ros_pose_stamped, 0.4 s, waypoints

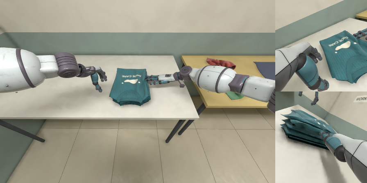R 792 -172 815, 7 26 -96, 39 88 27, 36, tips 73 128 92, 37 178 119, 6 190 126. L 667 231 977, -3 -20 -98, -100 2 3, 79, tips 21 -8 153, 30 -108 154, 5 -108 154. Base. Head 0 49. Camera 189 0 1450, 66 0 -75, 0 -100 0
right_pose: {position: {x: 0.7916, y: -0.1720, z: 0.8151}, orientation: {x: 0.201, y: 0.970, z: 0.137, w: 0.010}}
right_gripper: {position: 0.0355}
right_thumb: {thumb_x: 0.0731, thumb_y: 0.1277, thumb_z: 0.0919}
right_index: {index_x: 0.0375, index_y: 0.1777, index_z: 0.1190}
right_middle: {middle_x: 0.0062, middle_y: 0.1895, middle_z: 0.1260}
left_pose: {position: {x: 0.6673, y: 0.2305, z: 0.9772}, orientation: {x: 0.699, y: -0.707, z: 0.061, w: 0.084}}
left_gripper: {position: 0.0794}
left_thumb: {thumb_x: 0.0208, thumb_y: -0.0083, thumb_z: 0.1531}
left_index: {index_x: 0.0303, index_y: -0.1082, index_z: 0.1544}
left_middle: {middle_x: 0.0053, middle_y: -0.1080, middle_z: 0.1545}
base: {forward: 0.0000, left: 0.0000, turn_left: 0.000}
head: {pan: 0.001, tilt: 0.851}

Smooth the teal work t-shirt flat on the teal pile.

right_pose: {position: {x: 0.7916, y: -0.1870, z: 0.8152}, orientation: {x: 0.201, y: 0.970, z: 0.136, w: 0.009}}
right_gripper: {position: 0.0360}
right_thumb: {thumb_x: 0.0727, thumb_y: 0.1279, thumb_z: 0.0920}
right_index: {index_x: 0.0374, index_y: 0.1773, index_z: 0.1199}
right_middle: {middle_x: 0.0062, middle_y: 0.1896, middle_z: 0.1250}
left_pose: {position: {x: 0.6674, y: 0.2309, z: 0.9769}, orientation: {x: 0.701, y: -0.705, z: 0.057, w: 0.089}}
left_gripper: {position: 0.0800}
left_thumb: {thumb_x: 0.0209, thumb_y: -0.0079, thumb_z: 0.1531}
left_index: {index_x: 0.0303, index_y: -0.1085, index_z: 0.1544}
left_middle: {middle_x: 0.0053, middle_y: -0.1082, middle_z: 0.1545}
base: {forward: -0.0007, left: 0.0001, turn_left: 0.000}
head: {pan: -0.001, tilt: 0.851}
